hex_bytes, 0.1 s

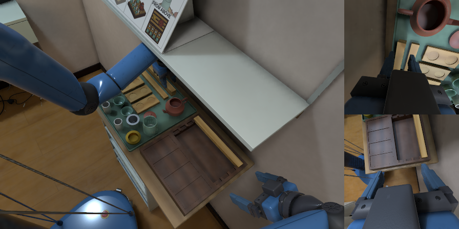R 242 614 181, -38 76 52, 81 0 59, 94. L 21 697 644, 13 99 9, -80 16 -58, 36. Base. Camera 778, 4 83 56, 100 -5 0

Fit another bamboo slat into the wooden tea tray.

8008008008008008000007147E88417997FE8019D4800800800
